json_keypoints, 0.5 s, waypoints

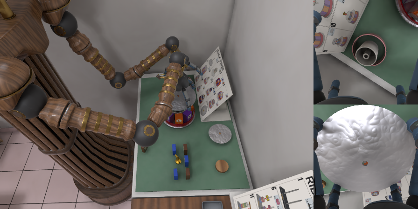R 636 110 206, 0 0 -100, 86 51 0, 195, tips 0 -117 175, 114 -1 176, 0 112 177, -114 -1 176. L 687 340 149, 25 3 -97, -24 -97 -10, 195, tips 0 136 163, 121 0 174, 0 -121 173, -136 0 163. Base. Camera 602 -698 1195, -8 60 -79, 100 0 -9
{"right": {"points": [635.5, 109.9, 326.0, 543.1, 55.1, 205.8, 728.5, 164.8, 206.3], "thumb": [0.0, -116.6, 175.3], "index": [113.8, -0.9, 175.9], "middle": [0.2, 111.7, 176.6], "ring": [-113.8, -1.4, 175.6]}, "left": {"points": [657.2, 335.6, 265.3, 661.7, 235.6, 138.8, 712.4, 444.0, 159.4], "thumb": [0.0, 136.0, 163.0], "index": [120.7, 0.5, 173.5], "middle": [0.2, -121.1, 173.2], "ring": [-136.3, 0.2, 163.0]}, "base": [0.0, 0.0, 0.000]}

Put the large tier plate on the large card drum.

{"right": {"points": [635.7, 110.4, 316.5, 543.5, 56.1, 196.5, 728.1, 164.4, 196.5], "thumb": [0.0, -112.9, 176.9], "index": [98.9, 0.8, 180.8], "middle": [0.2, 99.5, 180.5], "ring": [-98.8, -0.3, 180.8]}, "left": {"points": [657.2, 335.7, 265.2, 661.8, 236.3, 138.7, 712.3, 443.7, 159.4], "thumb": [0.0, 137.0, 162.0], "index": [121.3, 0.5, 172.9], "middle": [0.3, -121.1, 173.3], "ring": [-136.0, 0.3, 162.6]}, "base": [0.1, 0.1, 0.000]}
